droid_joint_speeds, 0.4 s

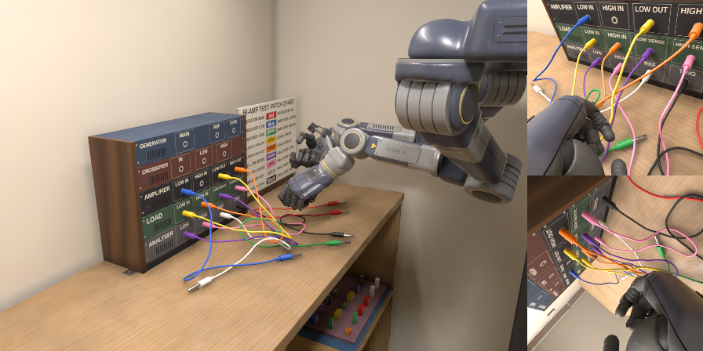R joints 48 49 -72 75 121 -66 91, 531 -48 1050, 2 91 41, 16 40 -90, 12, tips 17 28 107, 17 66 108, 7 44 74, -10 41 66, -21 39 59. L joints -99 54 91 99 -78 -56 75, 472 26 911, 38 -24 -90, -52 -86 1, 12, tips 18 -28 106, 17 -66 108, 6 -43 74, -10 -40 66, -22 -39 60. Torso joints 613. Base. Camera -133 907 1311, 61 -74 -28, -78 -63 -1

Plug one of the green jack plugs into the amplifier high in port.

[0.01, 0.00, 0.00, 0.01, 0.00, 0.00, 0.00, 0.87, 0.000, 0.000, 0.000, 0.000, 0.000, 0.000, 0.000, 0.000, 0.000, 0.000, 0.000, 0.000, 0.000, 0.000, 0.000, -0.03, -0.20, 0.17, -0.18, 0.09, 0.18, 0.18, 0.88, 0.000, 0.000, 0.000, 0.000, 0.000, 0.000, 0.000, 0.000, 0.000, 0.000, 0.000, 0.000, 0.000, 0.000, 0.000, 0.000, 0.000, 0.000, 0.000]
